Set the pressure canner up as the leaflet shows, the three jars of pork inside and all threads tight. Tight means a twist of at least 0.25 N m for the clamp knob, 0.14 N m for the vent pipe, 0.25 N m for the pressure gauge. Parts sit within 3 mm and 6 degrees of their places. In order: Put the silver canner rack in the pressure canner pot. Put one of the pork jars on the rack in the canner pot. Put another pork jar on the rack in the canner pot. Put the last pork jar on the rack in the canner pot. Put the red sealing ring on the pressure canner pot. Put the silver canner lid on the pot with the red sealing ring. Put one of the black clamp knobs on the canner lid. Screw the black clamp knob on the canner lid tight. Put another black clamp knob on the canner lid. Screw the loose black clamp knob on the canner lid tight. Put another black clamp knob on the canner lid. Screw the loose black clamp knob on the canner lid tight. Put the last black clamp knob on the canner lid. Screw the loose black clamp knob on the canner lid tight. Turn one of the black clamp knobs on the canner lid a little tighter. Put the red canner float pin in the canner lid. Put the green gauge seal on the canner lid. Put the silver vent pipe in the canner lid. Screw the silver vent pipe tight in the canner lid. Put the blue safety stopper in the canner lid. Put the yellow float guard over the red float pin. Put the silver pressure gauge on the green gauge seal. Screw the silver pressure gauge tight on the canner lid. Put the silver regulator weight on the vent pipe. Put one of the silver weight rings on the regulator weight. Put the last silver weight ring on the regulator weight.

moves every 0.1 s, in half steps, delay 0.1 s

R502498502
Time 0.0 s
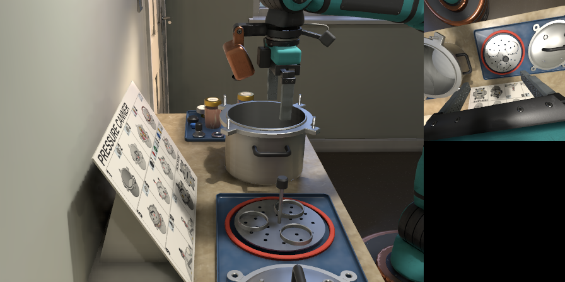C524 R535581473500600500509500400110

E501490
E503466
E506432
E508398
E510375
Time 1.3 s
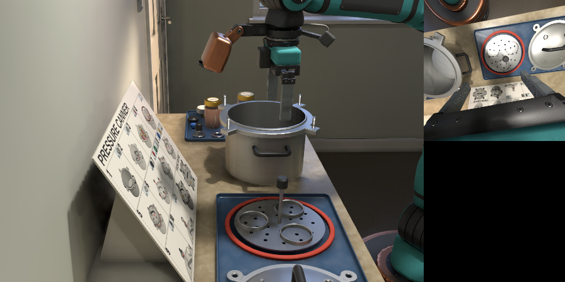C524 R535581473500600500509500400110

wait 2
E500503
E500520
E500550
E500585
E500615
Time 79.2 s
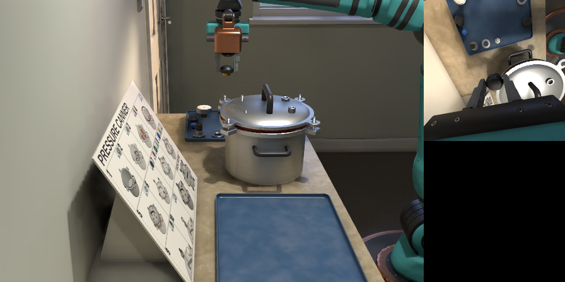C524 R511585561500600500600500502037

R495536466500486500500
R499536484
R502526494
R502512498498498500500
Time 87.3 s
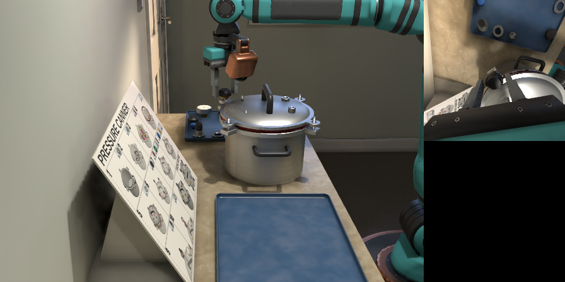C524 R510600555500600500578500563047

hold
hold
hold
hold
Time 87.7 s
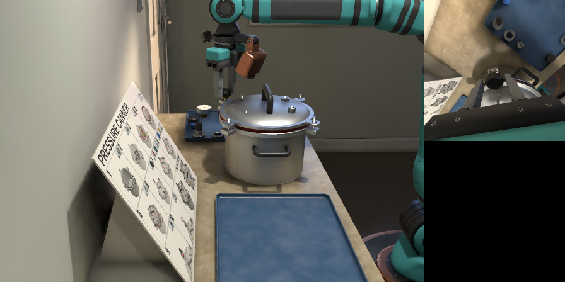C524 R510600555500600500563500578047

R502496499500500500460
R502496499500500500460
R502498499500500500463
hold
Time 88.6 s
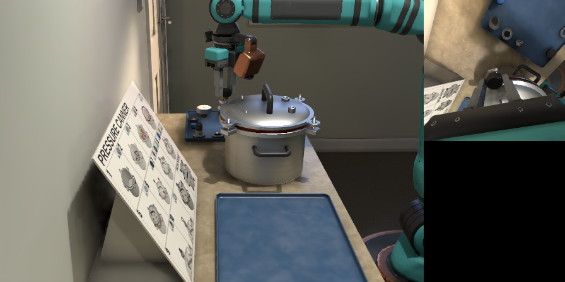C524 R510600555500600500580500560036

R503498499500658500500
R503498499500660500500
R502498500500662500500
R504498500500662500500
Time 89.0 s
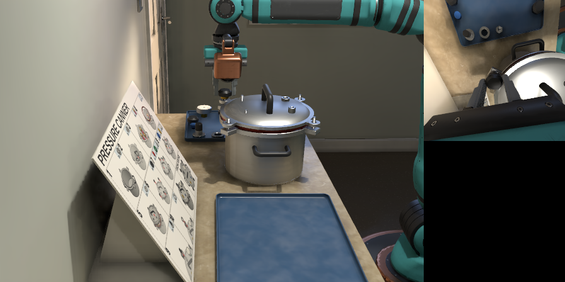C524 R510600555500600500599500484036

R504498499500662500500
R504496500500662500500
R504496499500662500500
R504496498500662500500
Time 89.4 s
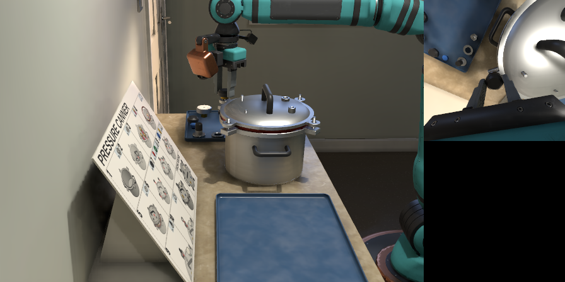C524 R510600555500600500554500416036

R504496500500662500500
R504496499500662500500
R504496498500662500500
R504496497500660500500
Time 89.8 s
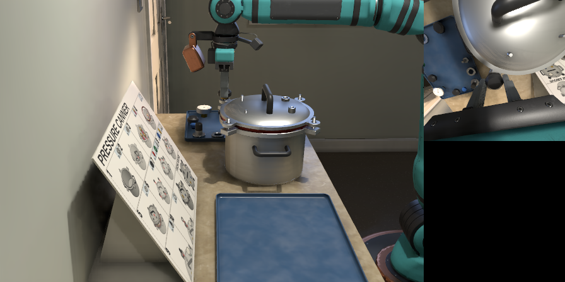C524 R510600555500600500473500404036

R504496499500660500500
R505496497500660500500
R504496496500662500500
R504496498500662500500
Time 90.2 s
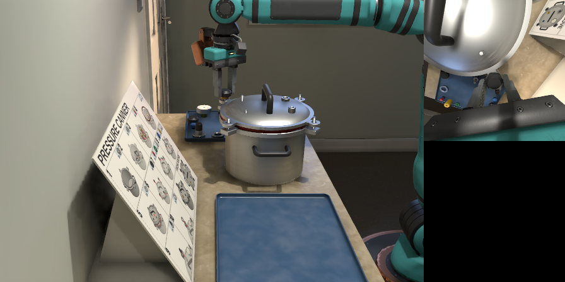C524 R510600556500600500411500455036

R503496497500662500500
R503496496500662500500
R502496496500662500500
R501496496500662500500
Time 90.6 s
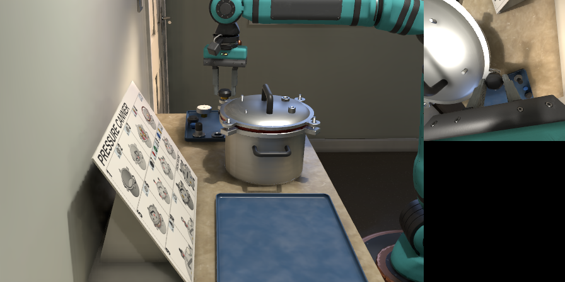C524 R510601556500600500407500536036

R500494496500662500500
R500494497498654501500
R500494497499614502500
R499494497499570502500
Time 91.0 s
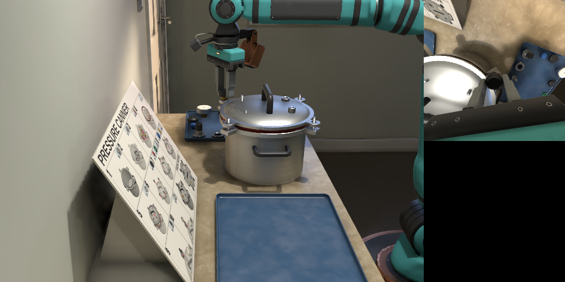C524 R510601555500600501463500593036

hold
hold
hold
hold
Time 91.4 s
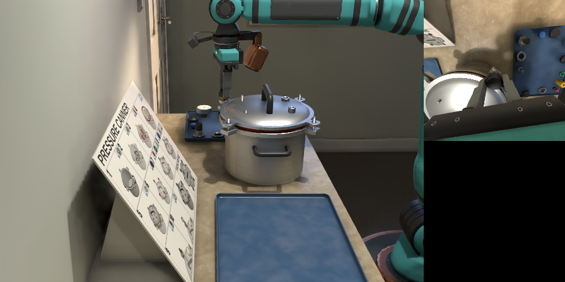C524 R510601555500600500483500599036

hold
R500494498500498502514
R500494498500498502511
hold
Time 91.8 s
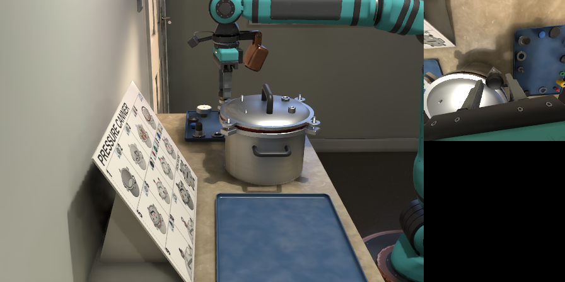C524 R510600555500600500483500599049

hold
R502498498500492500500
R502498498500454500500
R502498498500410500500
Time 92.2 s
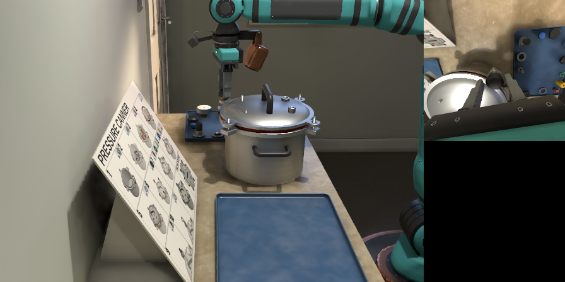C524 R510600555500600500478500598047

R502498498500372500500
R502498501500352500500
R503498499500344500500
R503498500500342500500
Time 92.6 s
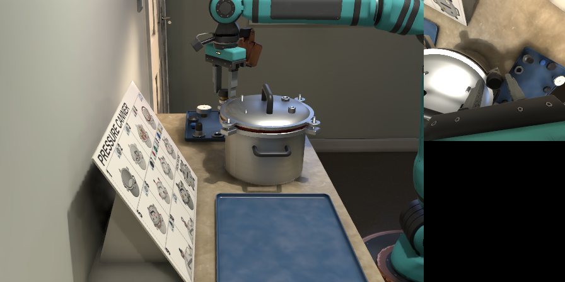C524 R510600555500600500421500562047

R504498499500342500500
R504498498501342502500
R504498499501340502500
R502498500500340502500
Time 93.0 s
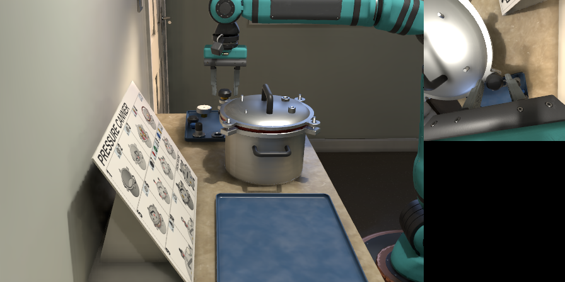C524 R510600555500600500401500484047

R502498500502340500500
R502498501502342501500
R503498499500342500500
R503498500500342500500
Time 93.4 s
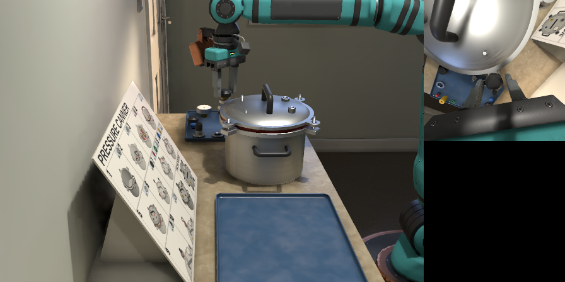C524 R510600555500600500444500417047

R502498499500340500500
R502498499500340500500
R502498500500340500500
R502498500500342500500
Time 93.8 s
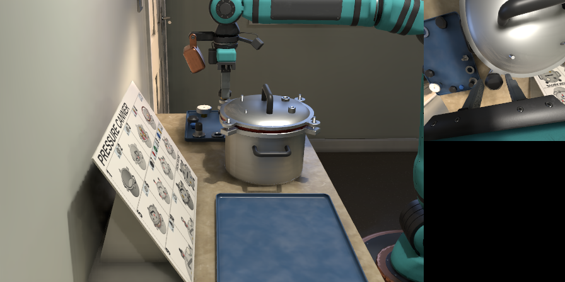C524 R510600555500600500523500403047

R502498500500342500500
R503498499500342500500
R503496500500342500500
R502496499500340500500
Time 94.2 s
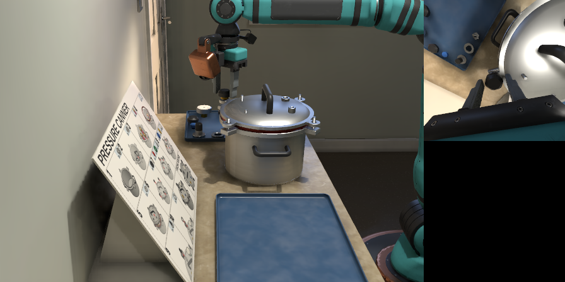C524 R510600555500600500587501451047

R502496499500340500500
R502498499499340498500
R502498500500342498500
R502498500500342498500
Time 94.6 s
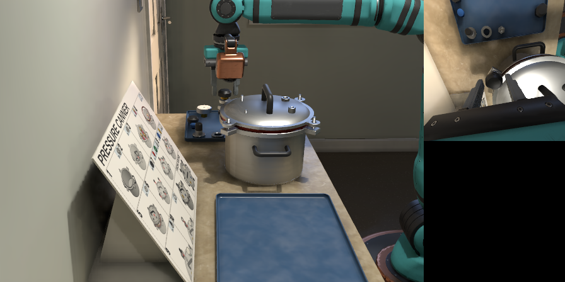C524 R510600555500600500595500530047

R502498501500342500500
R503498499500348500500
R503498500500386500500
hold
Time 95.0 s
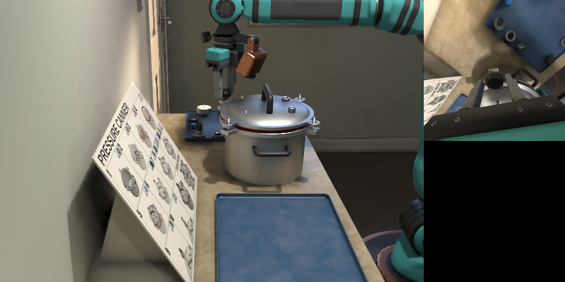C524 R510600555500600500546500589047

hold
hold
hold
hold
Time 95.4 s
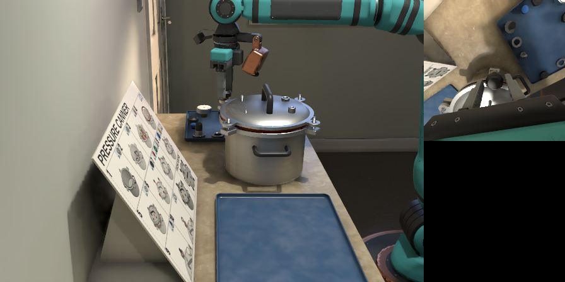C524 R510600555500600500535500594047

R502498499500500500460
R502498499500500500460
R502498499501500502460
hold
R502498499500506500500
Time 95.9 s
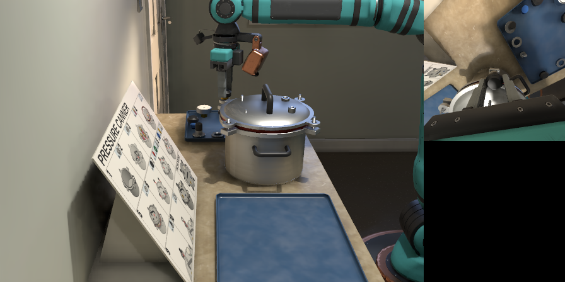C524 R510600555500600500535500594036

R502498499500544500500
R502498499500590500500
R502496499500628500500
R502496499500648500500
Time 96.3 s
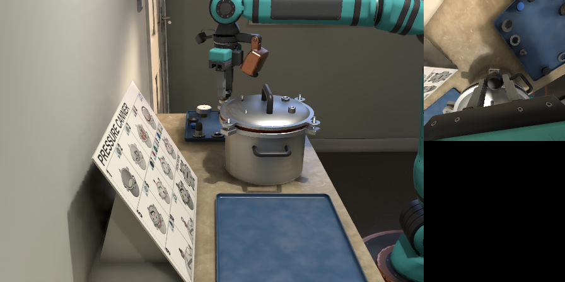C524 R510600555500600500556500583036

R503496500500656500500
R503496500500658500500
R503496499500658500500
R502496499500658500500
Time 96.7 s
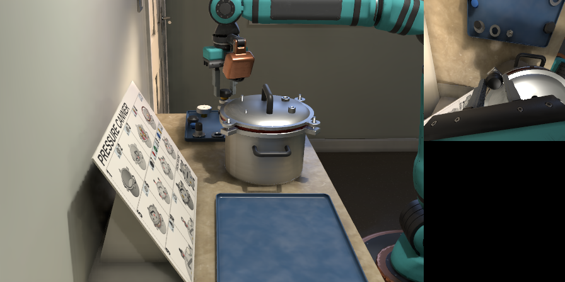C524 R510600555500600500598500518036

R504496500500660500500
R504496499500660500500
R504496499500660500500
R504494500500658500500
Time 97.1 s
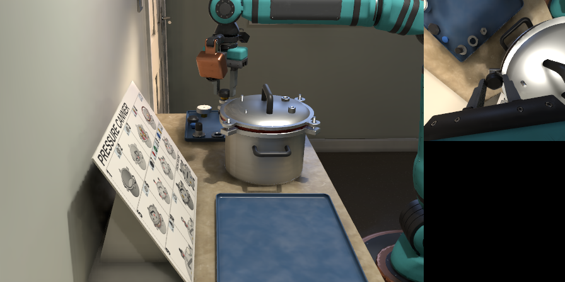C524 R510601555500600500580500440036

R504494499500658500500
R503494500500658500500
R503494499500660500500
R504494499500660500500
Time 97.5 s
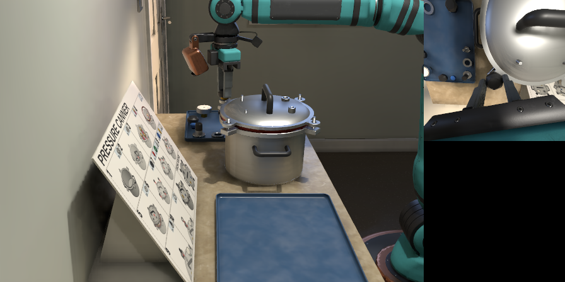C524 R510601555500600500511500401036

R504494498500660500500
R504494499500660500500
R504494498500660500500
R503494498500658500500
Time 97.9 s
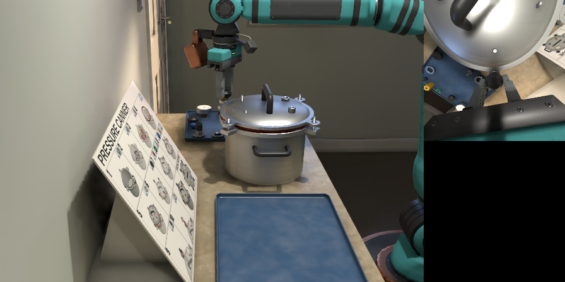C524 R510601555500600500434500425036

R503494497500658500500
R502494497500658500500
R503494497500660500500
R503494496500660500500
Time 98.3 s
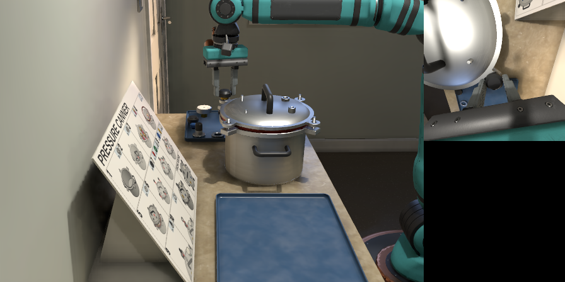C524 R510601555500600500400500497036

R504494496500660500500
R503494495500658500500
R503494496500658500500
R502494496500652500500
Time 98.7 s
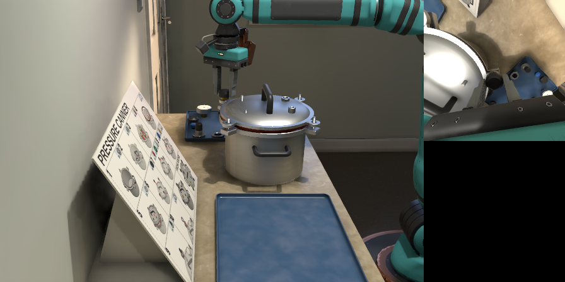C524 R510601555500600500430500571036

R503494497500614500500
hold
R503494497500530500500
hold
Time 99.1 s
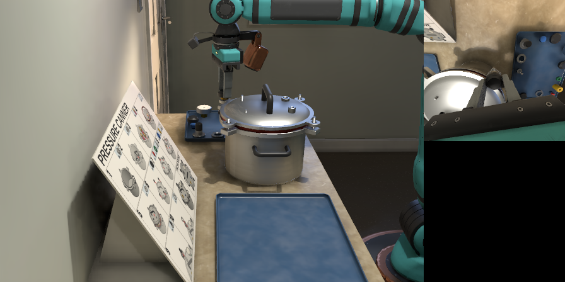C524 R510601555500600500480500598036

hold
hold
hold
R503494496500500500514
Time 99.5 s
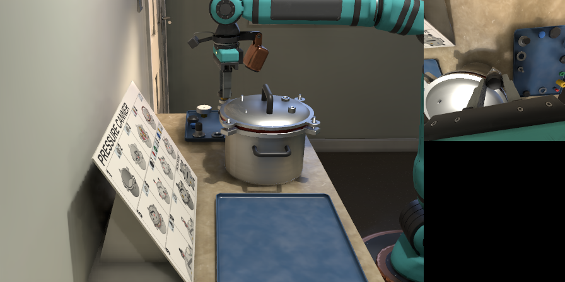C524 R510601555500600501483499599036

R503494496500500500511
hold
hold
R500500500500492500500
R502498500500454500500
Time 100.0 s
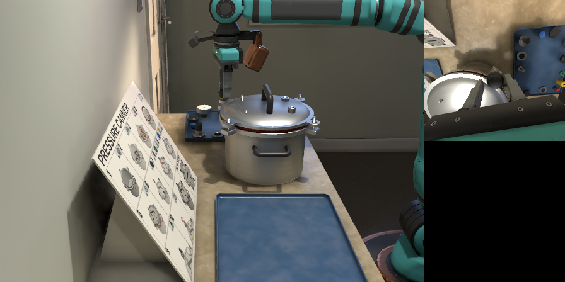C524 R510600555500600501483499599047

R502498500500408500500
R502498500500370500500
R503498499500352500500
R503498499500344500500
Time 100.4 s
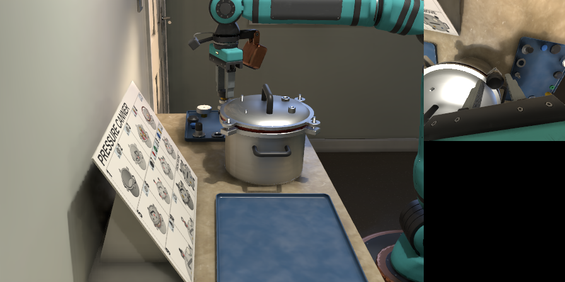C524 R510600555500600500443500582047

R503498500500342500500
R503496500500342500500
R502496499500342500500
R502498500500342500500
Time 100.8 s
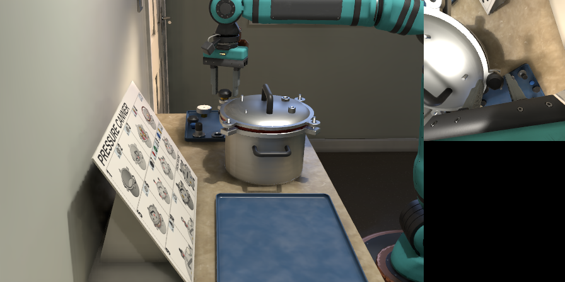C524 R510600555500600500401500515047

R502498500500340500500
R502498500500340500500
R503498499500340500500
R503498499500342500500
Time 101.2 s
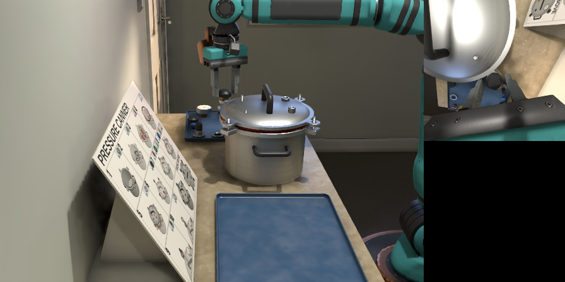C524 R510600555500600500422500438047

R501498499500342500500
R502496499500342500500
R502496499498342501500
R502498500498340500500
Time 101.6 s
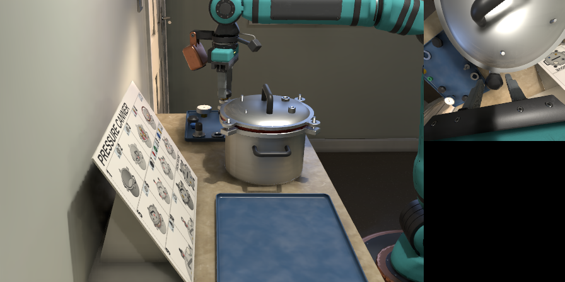C524 R510600555500600501492501400047

R502498500500340500500
R502498500500340500500
R503498499500342500500
R503498500500342500500
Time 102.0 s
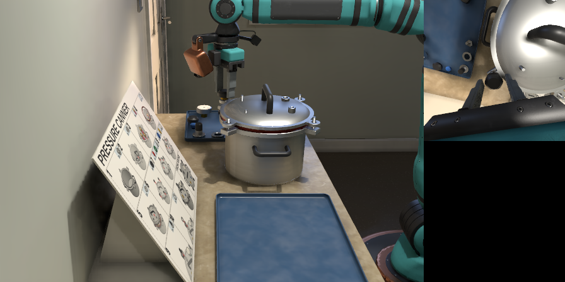C524 R510600555500600500568500427047

R503498500500342500500
R502498499500340500500
R502498499500340500500
R502498500500340498500
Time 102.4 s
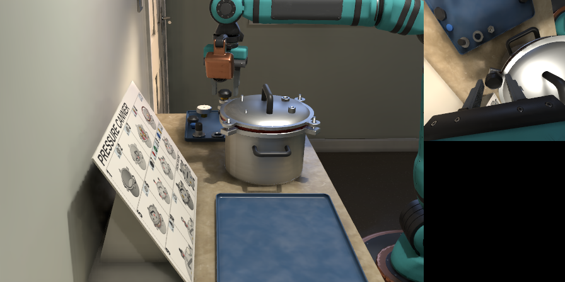C524 R510600555499600500600501500047

R502498500500342498500
R502498501501342498500
R502498501500350500500
R503498500500386500500
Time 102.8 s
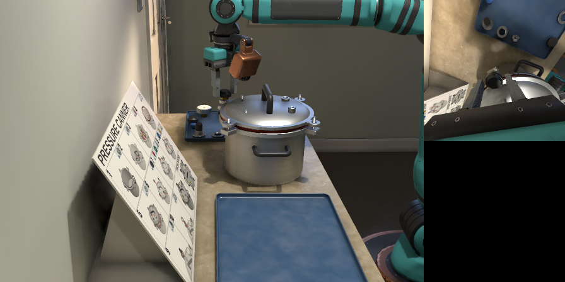C524 R510600555500600500568500573047

hold
hold
hold
hold
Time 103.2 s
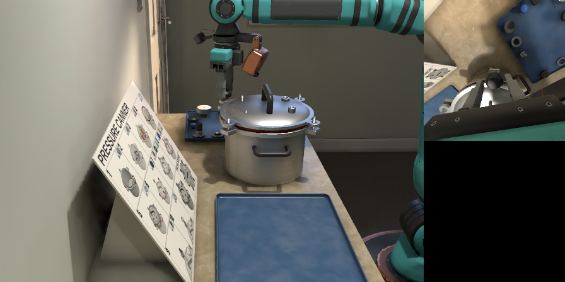C524 R510601555500600500535500594047

R502496499
R502496499500500500460
R502496499500500500460
R502498499500500500461
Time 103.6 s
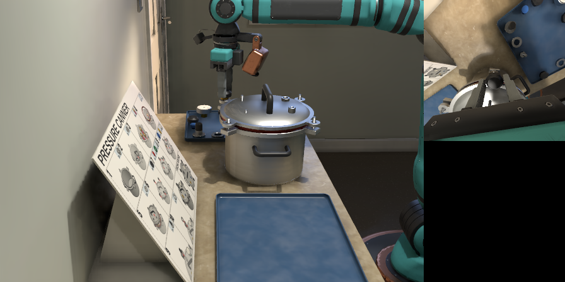C524 R510600555500600500535500594036

hold
R502498499500506500500
R502498499500544500500
R502498499501590502500
R502498499501628502500
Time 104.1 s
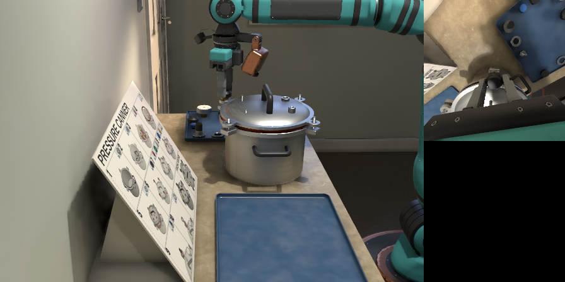C524 R510600555500600500549500587036

R502498499501648502500
R502498499500656500500
R503498500500658500500
R503498499500660500500
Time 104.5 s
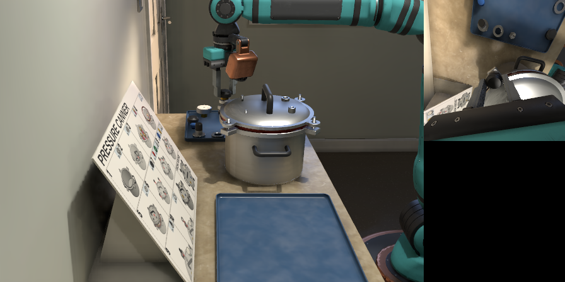C524 R510600555500600500596500528036

R504498499500658500500
R504498498500660500500
R504496499500658500500
R504496499500660500500
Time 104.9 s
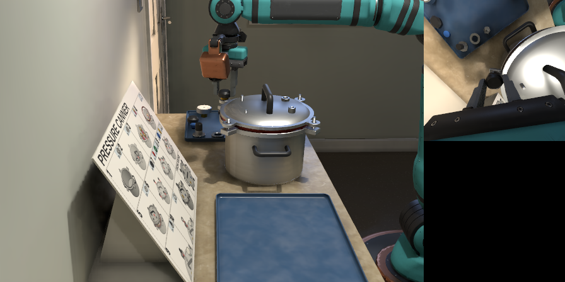C524 R510600555500600500586500449036

R504496500500660500500
R504496499500660500500
R504496498500658500500
R503496499500658500500
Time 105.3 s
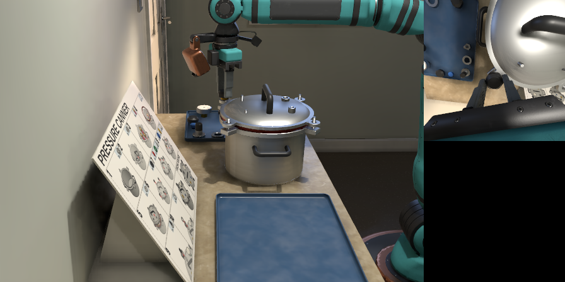C524 R510601555500600500521500402036

R504496499500658500500
R504494498500660500500
R504494497500660500500
R503494497500660500500
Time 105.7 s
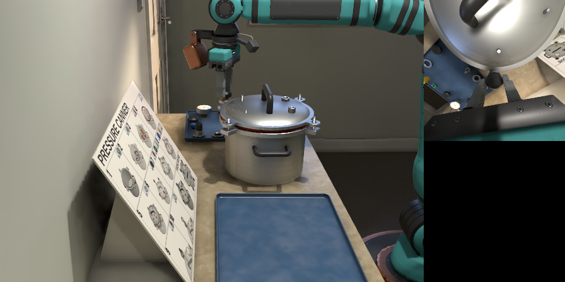C524 R510601555500600500442500418036

R503496498500660500500
R503496497500658500500
R502496497500658500500
R503496497500658500500
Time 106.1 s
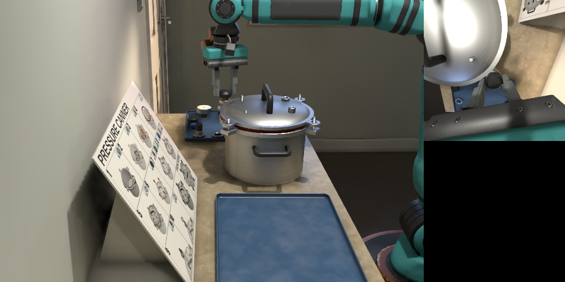C524 R510601555500600500401500487036

R503496496500660500500
R502494496500660500500
R501494496500660500500
R502494495500658500500
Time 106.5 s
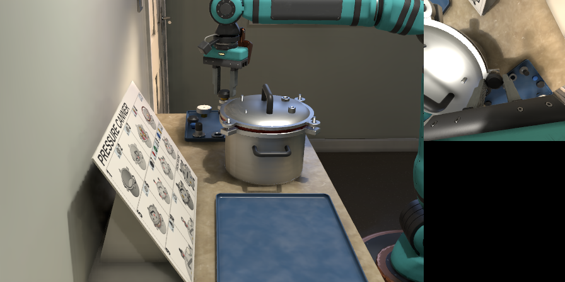C524 R510601555500600500423500564036

R502494496500652500500
R501494496499614502500
hold
hold
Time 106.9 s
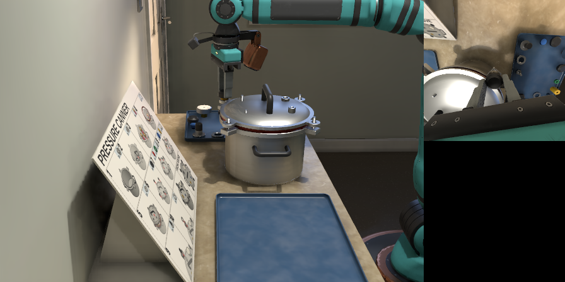C524 R510601555500600501478499598036

hold
hold
hold
R501494496500500502514
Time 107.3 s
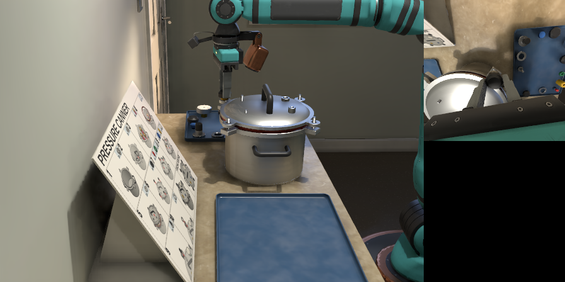C524 R510601555500600501483500599036

R501494496500500500511
hold
hold
R502498500500492502500
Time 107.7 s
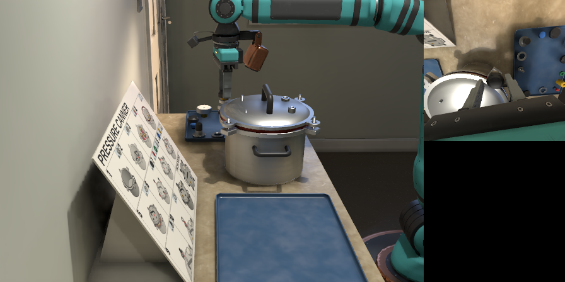C524 R510600555500600501483500599047

R502498500500458502500
R502498500500416500500
R502498500500382500500
R502498501500362500500
